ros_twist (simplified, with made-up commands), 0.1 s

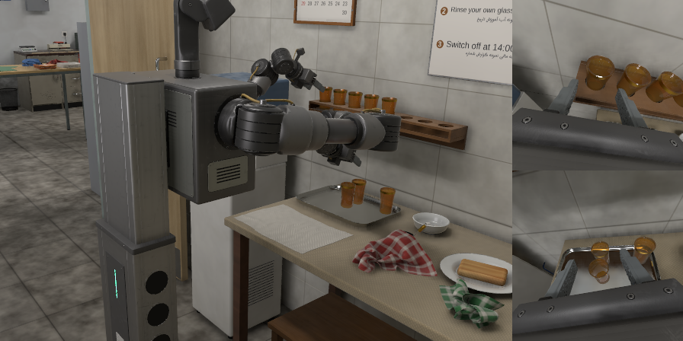R 694 -7 190, 83 16 -53, 19 -98 0, 70. L 806 273 400, 85 -1 -53, -1 -100 0, 62. Base. Camera -636 -1086 689, 61 73 -31, 77 -64 2

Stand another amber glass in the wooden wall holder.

right_twist: {linear: {x: -0.007, y: 0.027, z: -0.161}, angular: {x: 0.00, y: 0.00, z: 0.00}}
right_gripper: {position: 0.070}
left_twist: {linear: {x: 0.000, y: 0.000, z: 0.000}, angular: {x: 0.00, y: 0.00, z: 0.00}}
left_gripper: {position: 0.062}
cmd_vel: {linear: {x: 0.000, y: 0.000}, angular: {z: 0.00}}
